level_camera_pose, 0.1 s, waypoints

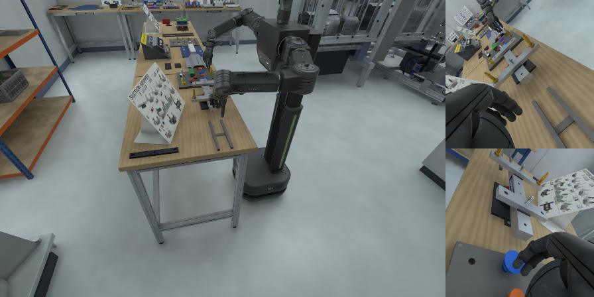R -86 590 1574, 1 100 -1, -29 0 -96, 41, tips 12 12 104, 20 66 105, 5 66 105, -8 34 55, -18 33 50. L 1 503 806, 0 100 0, 23 0 -97, 64, tips 12 -1 105, 17 -77 105, 4 -77 105, -11 -78 102, -23 -79 90. Base. Camera 1595, 1 67 74, 100 -2 0
R478648644501600499471500404041t500500500i500500500m500500500r500500500l500500500 L500626452500600500523500403064t500500500i500500500m500500500r500500500l500500500 B500500500

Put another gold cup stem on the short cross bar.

R478651653500600500472500404042m500501500 L500626451500600500523500403064l500501501 B499500500
